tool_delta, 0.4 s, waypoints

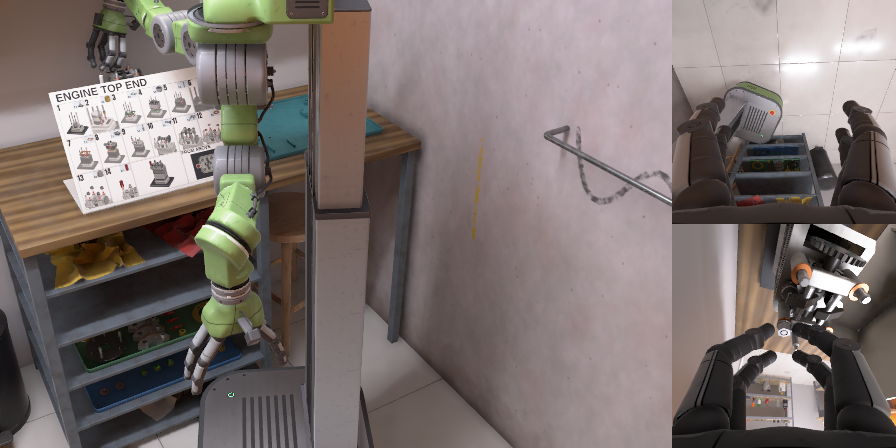R -621 750 1947, -23 92 -30, 79 0 -61, 18, tips 18 -17 147, 18 17 147, -18 17 146, -18 -17 147. L -143 857 896, 0 100 0, -88 0 -47, 126, tips 18 74 147, 18 -74 147, -18 -74 147, -18 74 147. Base. Camera 1782, 1 54 84, 100 -2 0

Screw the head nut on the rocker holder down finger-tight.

R500500500498499495499t500500499i500500500r500501499 L501500500 B500500500
